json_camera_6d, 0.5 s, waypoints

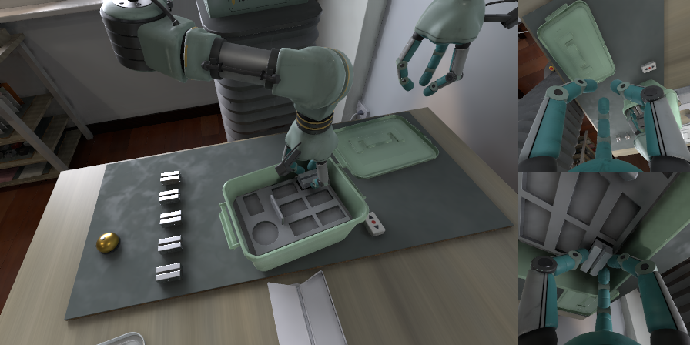R 107 -3 561, 9 55 83, -36 -76 54, 24, tips 0 -32 147, 11 8 145, -13 7 146. L 315 -172 498, 7 64 76, 35 70 -62, 23, tips 0 20 146, 17 -10 146, -17 -10 146. Base. Camera 554, -7 -64 -76
{"right": {"position": [0.107, -0.003, 0.561], "rotation": [-0.927, 0.352, -0.132, -0.365, -0.758, 0.541], "gripper": 0.024, "thumb": [0.000, -0.032, 0.147], "index": [0.011, 0.008, 0.145], "middle": [-0.013, 0.007, 0.146]}, "left": {"position": [0.315, -0.172, 0.498], "rotation": [0.933, -0.312, 0.176, 0.352, 0.700, -0.622], "gripper": 0.023, "thumb": [0.000, 0.020, 0.146], "index": [0.017, -0.010, 0.146], "middle": [-0.017, -0.010, 0.146]}, "base": [0.000, 0.000, 0.000]}

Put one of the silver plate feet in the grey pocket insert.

{"right": {"position": [0.105, -0.003, 0.563], "rotation": [-0.926, 0.362, -0.106, -0.359, -0.759, 0.543], "gripper": 0.009, "thumb": [0.000, -0.025, 0.145], "index": [0.012, 0.004, 0.145], "middle": [-0.014, 0.004, 0.146]}, "left": {"position": [0.315, -0.172, 0.498], "rotation": [0.933, -0.313, 0.175, 0.351, 0.700, -0.622], "gripper": 0.023, "thumb": [0.000, 0.020, 0.146], "index": [0.017, -0.010, 0.146], "middle": [-0.017, -0.010, 0.146]}, "base": [0.000, 0.000, 0.000]}
